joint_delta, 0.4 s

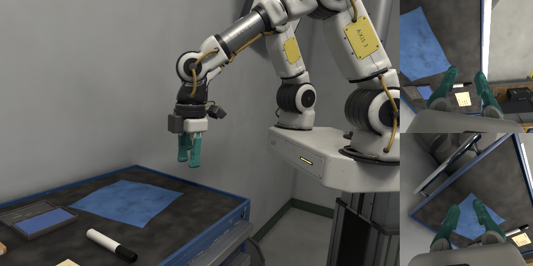R joints -17 22 0 111 0 47 -7, 430 -67 136, -1 0 -100, -40 92 0, 25. L joints -9 24 -4 103 2 53 28, 471 133 160, -1 0 -100, -40 92 0, 32. Torso joints 796. Camera 562 727 334, -18 -96 -19, -98 18 5

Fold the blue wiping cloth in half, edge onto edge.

R520635553416453447302499 L479726456278553494728492
